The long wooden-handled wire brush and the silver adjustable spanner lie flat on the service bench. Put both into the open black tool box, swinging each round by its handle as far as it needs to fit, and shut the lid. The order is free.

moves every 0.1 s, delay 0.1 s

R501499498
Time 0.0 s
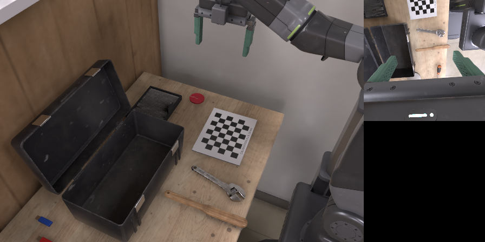C547 R523621421500600500590500456110e588588359

R501501498500501500500
R501504497500502500497
R501510496500504500500
R502515494500507500493
R503520493500510500500
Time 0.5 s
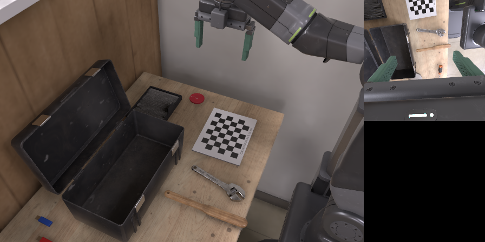C547 R523624420500600500588500452110e589588359

R503524492500512500489
R503529491500514500500
R503532490501516500496
R503533490501516500500
R503534491500516500496
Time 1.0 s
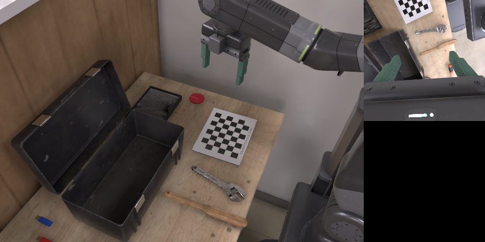C547 R525640416500600500572500431095e594587355

R503534491500517500500
R503534491500517500495
R503534491500517501500
R503535492500517501496
R503534492500517500500
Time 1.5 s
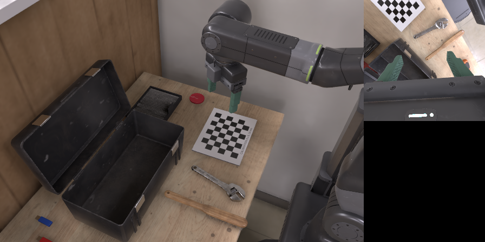C547 R526659412500600500547500412082e596587353

R502534492500517500496
R502534493500517500500
R503534493500517500495
R503534494500517500500
R503534494500517500496
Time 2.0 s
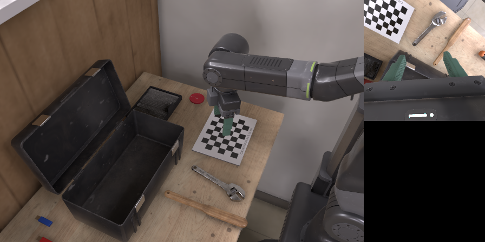C547 R527678409500600500517500401073e595587354

R502533494500516500500
R501533495500516500496
R501534496500517500500
R501533496501517500495
R502533496501517500500
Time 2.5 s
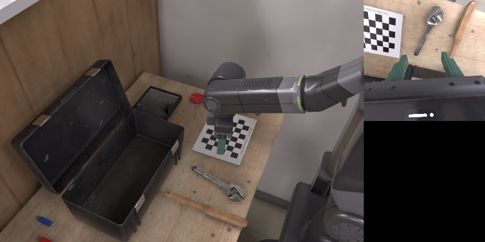C547 R527696407500600500485500401060e588588357

R502533496500517501496
R501532497500517501500
R501531497500516500497
R501530497500515500500
R501528498500514500500
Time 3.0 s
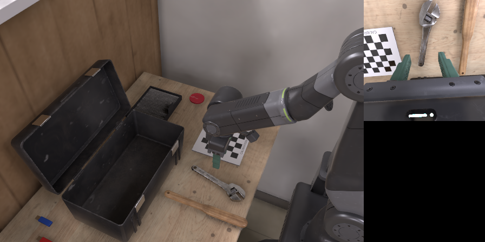C547 R527714405500600500456500410053e579590362

R502523499500512500500
R502519499500510500497
R501514499500508501500
R500509499500505500500
R500504499501503500500
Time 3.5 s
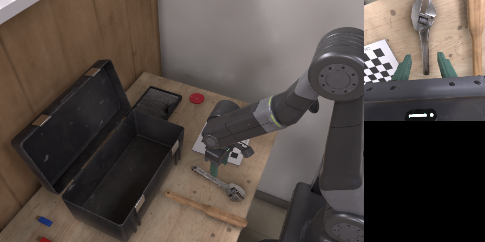C547 R528725405500600499439500421050e570593366

hold
hold
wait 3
R501499498
hold
hold
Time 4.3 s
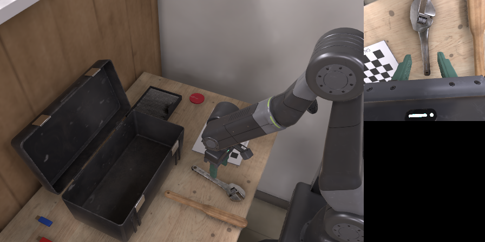C547 R528726405500600500438500422050e569593366

hold
R501505499500500500497
R501511499
R500516500
R500518500
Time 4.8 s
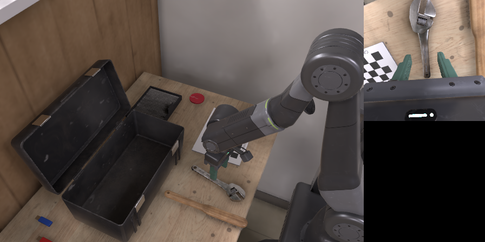C547 R528729405500600500438500422047e567594367

R501519500500500500495
R500518499500500501493
R500516499
R501512499
R501507499
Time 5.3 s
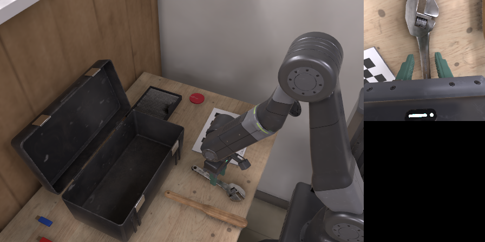C547 R527738405500600500438500422040e559599371

hold
hold
hold
R500501499500500500497
R500504499
R500506498500501500500
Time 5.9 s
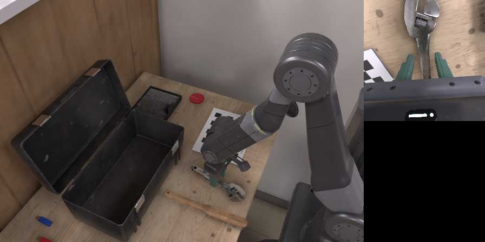C547 R527740405500600500438500422039e557600372

R501506498500501500495
R501506498
R500505498
hold
hold
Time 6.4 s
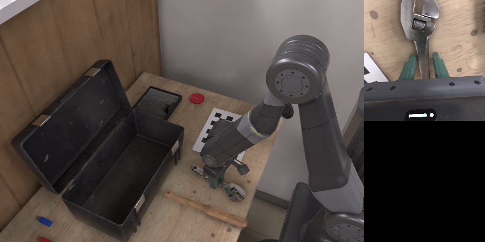C547 R527743405500600500437500422032e554601373

R501500500500500500468
hold
hold
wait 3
R501492499
R501484499
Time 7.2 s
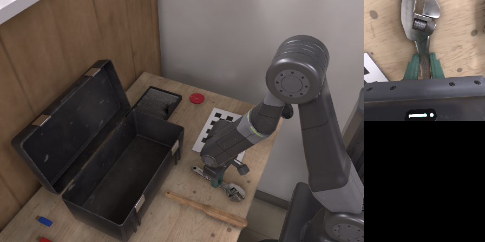C547 R527743405500600500437500422020e554602374

R501473500
R500464500
R499461499500501500500
R498462499500502500500
R498465499500504500500
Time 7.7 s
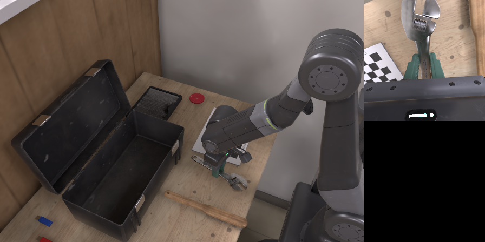C547 R527727405500600500436500423020e566595368

R497467499500506500500
R495470499500507500500
R493473499500508500500
R491475499500510500500
R489477499500511500500
